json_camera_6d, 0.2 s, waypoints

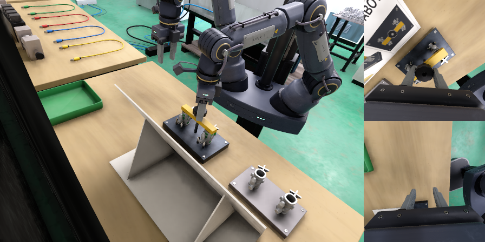R -57 -236 855, -11 74 67, 76 -37 54, 44. L 58 -29 734, -12 74 66, 10 -66 75, 44. Base. Camera 1425, 11 -74 -67
{"right": {"position": [-0.057, -0.236, 0.855], "rotation": [-0.641, -0.564, 0.520, 0.759, -0.370, 0.535], "gripper": 0.044}, "left": {"position": [0.058, -0.029, 0.734], "rotation": [-0.988, -0.154, -0.001, 0.102, -0.656, 0.748], "gripper": 0.044}, "base": [0.000, 0.000, 0.000]}

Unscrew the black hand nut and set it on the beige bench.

{"right": {"position": [-0.057, -0.236, 0.855], "rotation": [-0.642, -0.564, 0.520, 0.759, -0.370, 0.535], "gripper": 0.044}, "left": {"position": [0.057, -0.030, 0.735], "rotation": [-0.990, -0.138, -0.018, 0.079, -0.660, 0.747], "gripper": 0.059}, "base": [0.000, 0.000, 0.000]}
